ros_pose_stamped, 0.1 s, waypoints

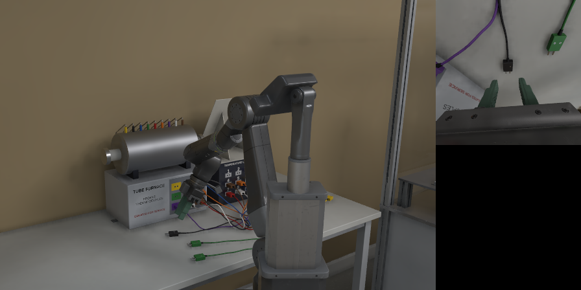R 420 313 83, -15 47 -87, -95 -31 0, 39. Base. Camera -1228 219 781, 97 -3 -25, -2 -100 1
pose: {position: {x: 0.4201, y: 0.3129, z: 0.0830}, orientation: {x: -0.781, y: 0.568, z: 0.209, w: 0.151}}
gripper: {position: 0.0390}
base: {forward: 0.0000, left: 0.0000, turn_left: 0.000}

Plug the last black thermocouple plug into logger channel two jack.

pose: {position: {x: 0.4182, y: 0.3169, z: 0.0690}, orientation: {x: -0.782, y: 0.568, z: 0.208, w: 0.151}}
base: {forward: -0.0002, left: -0.0001, turn_left: 0.000}
